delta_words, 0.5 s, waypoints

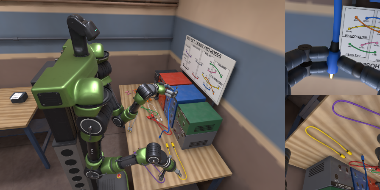R 182 838 483, 17 93 34, -89 0 45, 126, tips 0 -75 145, 12 74 147, -12 74 147. L 242 522 822, 96 23 13, -13 1 99, 10, tips 0 14 127, 12 -13 130, -12 -13 130. Base. Camera 1061, 2 56 83, 100 -4 0

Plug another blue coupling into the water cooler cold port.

R right 0t500500500i500500500m500500500 L left 50 down 194 away 47 tipnear 4 ccw 2 tipleft 29 close 10t500487493i500513491m500512494 B500500500
